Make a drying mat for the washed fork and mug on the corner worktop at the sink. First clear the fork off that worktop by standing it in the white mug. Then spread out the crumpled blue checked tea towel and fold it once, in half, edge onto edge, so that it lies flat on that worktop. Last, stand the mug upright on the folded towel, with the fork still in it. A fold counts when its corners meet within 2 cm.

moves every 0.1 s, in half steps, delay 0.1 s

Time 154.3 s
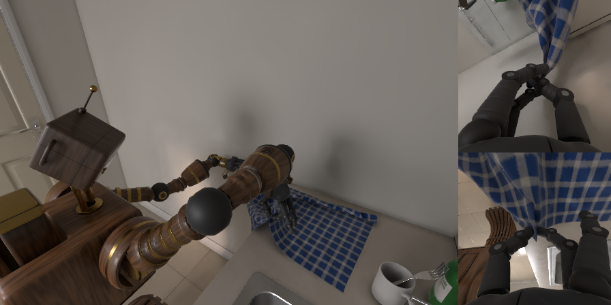C527 R534642401491599490577500436000t500490644i523578645m500508644r477589640e486580340 L524655502588500453524586544000t500498641i523513640m500486650r477512640e405672479

hold
hold
hold
hold
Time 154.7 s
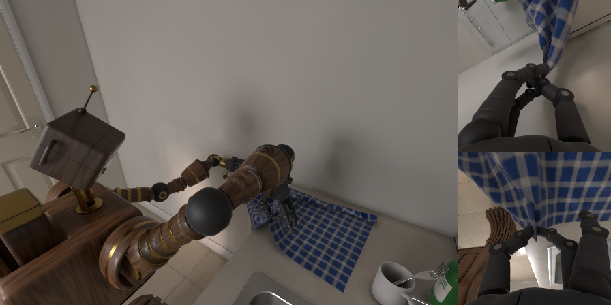C527 R534642401491599490577500436000t500490644i523578645m500508644r477589640e486580340 L524655502588500453524586544000t500498641i523513640m500486650r477512640e405672479

hold
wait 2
R496502495497500500500
R494506491494500501500
R491512486492500501500
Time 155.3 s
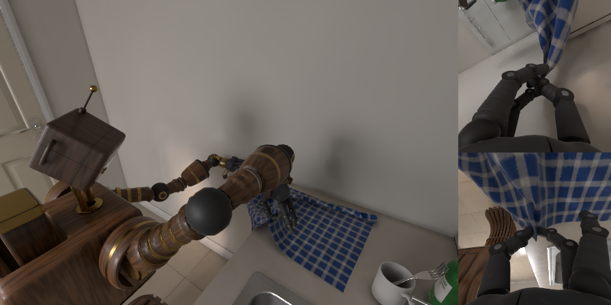C527 R534642400491599488576499436000t500490644i523578645m500508644r477589640e486580340 L524655502588500453524586544000t500498641i523513640m500486650r477512640e405672479

R484518478488500503500
R479526467485500504500
R477532461479502505500
R475532457476502505500
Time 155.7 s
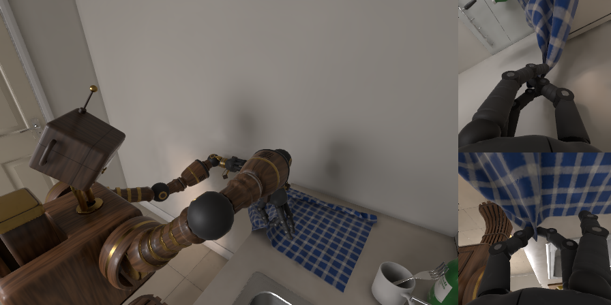C527 R530647394489597478576495436000t500490644i523578645m500508644r477589640e488584336 L524655502588500453524586544000t500498641i523513640m500486650r477512640e405672479

R471532454475502504500
R471528454474502506500
R474522454475502507500
R480516460479504505500
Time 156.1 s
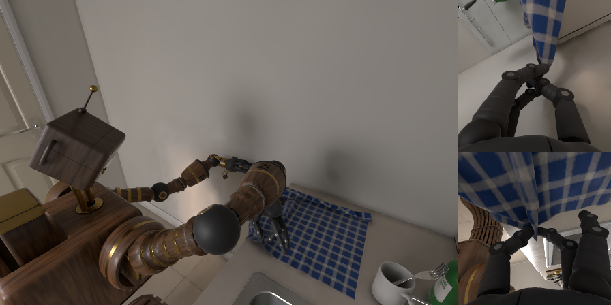C527 R524654384484591461576485436000t500490644i523578645m500508644r477589640e491589332 L524655502588500452524586544000t500498641i523513640m500486650r477512640e405672479

R484514468483502503500
R488508479489500502500
R491504489492502501500
hold
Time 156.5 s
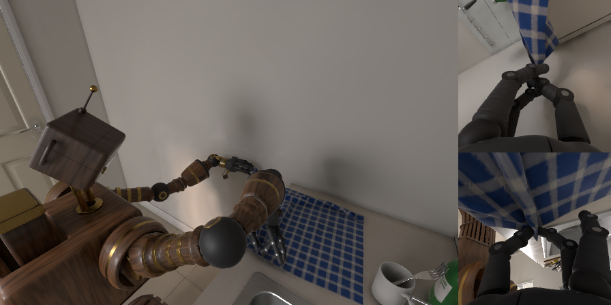C527 R521656377482586451575480437000t500490643i523578645m500509644r477589640e493593330 L524655502588500452524586544000t500498641i523513640m500486650r477512640e405672479

hold
hold
hold
hold
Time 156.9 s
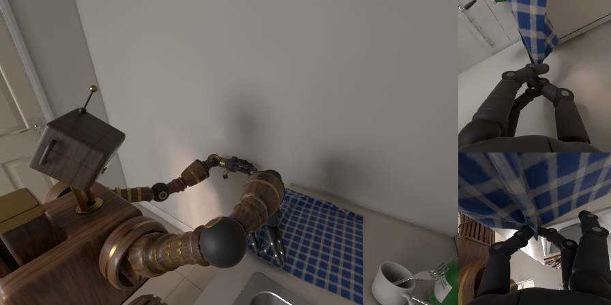C527 R521656377481585450575479437000t500490643i523578645m500509644r477589640e493593330 L524655502588500452524586544000t500498641i523513640m500486650r477512640e405672479

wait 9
Rt500504498i500505497m500495498r500503498
Rt500497500i500513493m500503500r500508494
Rt500490501i500520487m500509502
Rt500489502i500517488m500510503r500512490
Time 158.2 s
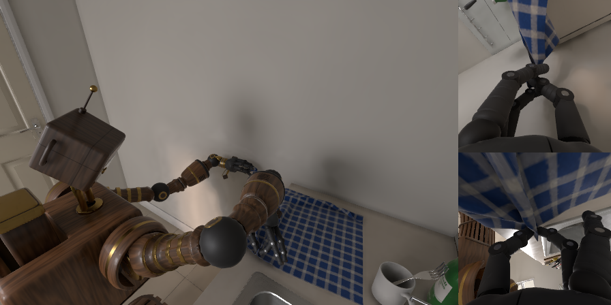C527 R521656377481585450575479437005t500488644i523589640m500511644r477593637e493593330 L524655502588500453524586544000t500498641i523513640m500486650r477512640e405672479

Rt500490501i500512491m500509502
Rt500495501i500508494m500504501r500509492
hold
Rt500497500m500502500r500504496
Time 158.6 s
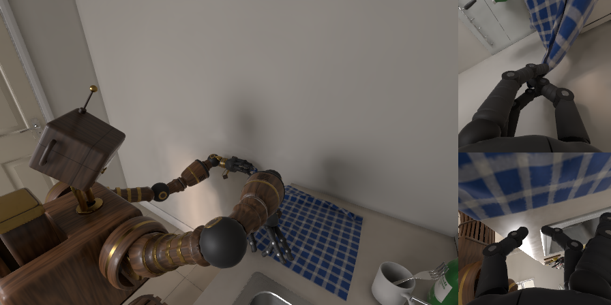C527 R521657377481585450575479437022t500479645i523602629m500519647r477599632e493593330 L524655502588500453524586544000t500498641i523513640m500486650r477512640e405672479

R503494500501498498500t500492500m500508500
R506488502502498497500r500504496
R510476507505496494500r500504496
R516464512507494488500
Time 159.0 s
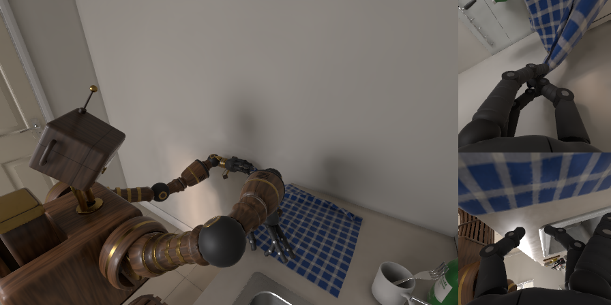C527 R522654378485586452575478438035t500473645i523603629m500526647r477599632e492591331 L524655502588500453524586544000t500498641i523513640m500486650r477512640e405672479

R528456516509492484500
R543454519511490481500
R566458521513486475500
R589466523514484471500
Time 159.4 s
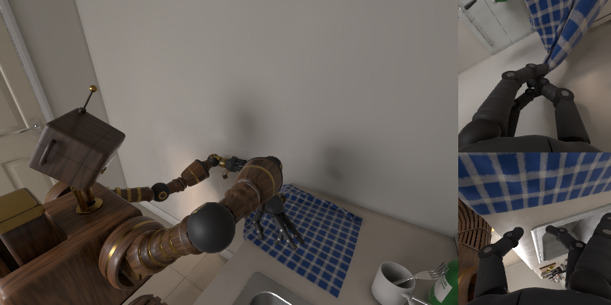C527 R533644382502591458576472442037t500472645i523603629m500527647r477599632e487583334 L524655502588500453524586544000t500498641i523513640m500486650r477512640e405672479

R609470528516482467500
R621470531519480464500
R628470532520478463500
R630472533518478461500
